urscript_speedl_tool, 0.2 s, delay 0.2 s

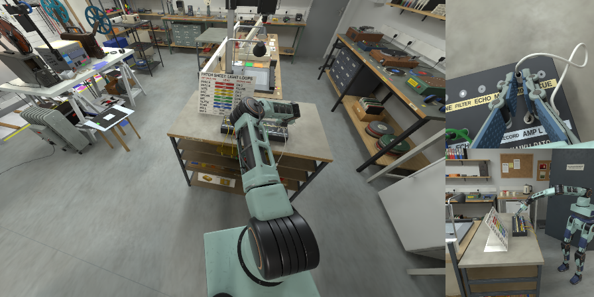R 383 651 784, 15 76 63, 98 -2 -21, 10. Base. Camera 1593, 0 76 65, 100 0 0

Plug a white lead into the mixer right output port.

speedl(in_tool([0.001, 0.000, -0.005, 0.00, 0.00, 0.00]), a=5)
rq_move(211)
set_base([0.000, 0.000, 0.00])
